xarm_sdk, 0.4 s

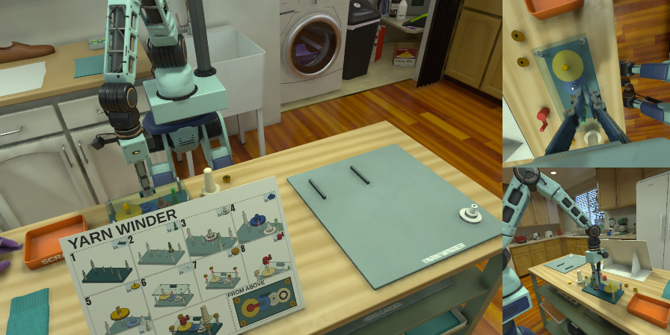R 430 -186 88, 0 0 -100, -100 -8 0, 11. Base. Camera 1272 -154 740, -75 25 -61, 36 93 -6
arm.set_servo_cartesian([430.3, -186.3, 87.8, 180.0, 0.0, -85.5])
arm.set_gripper_position(70)
base.move(0.0, 0.0, 0.0)

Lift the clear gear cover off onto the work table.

arm.set_servo_cartesian([429.2, -186.2, 94.9, 180.1, -0.1, -85.4])
arm.set_gripper_position(39)
base.move(-0.1, -0.1, 0.0)
